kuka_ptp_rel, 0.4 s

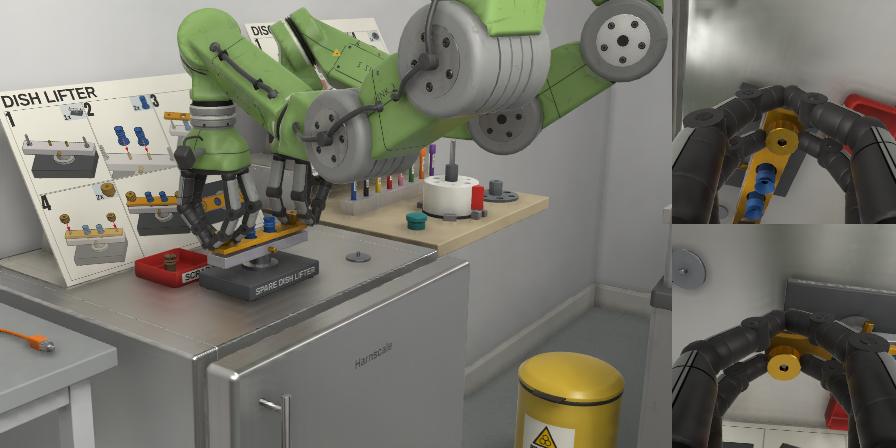R joints -12 -6 47 71 119 149 38, 490 -115 90, 0 0 -100, -4 100 0, 0, tips 18 -4 146, 18 7 146, -18 18 146, -18 -18 146. L joints -19 6 41 63 124 143 -27, 520 46 91, -1 0 -100, 98 18 -1, 0, tips 19 5 146, 18 -5 146, -18 -18 146, -18 16 145. Torso joints 789. Base. Camera -214 927 422, 51 -82 -27, -85 -53 1

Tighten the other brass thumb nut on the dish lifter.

R: GRIP(0.5)
L: PTP_REL {A1 0.10, A2 0.42, A3 3.59, A4 -6.04, A5 2.90, A6 -4.33, A7 -30.26}
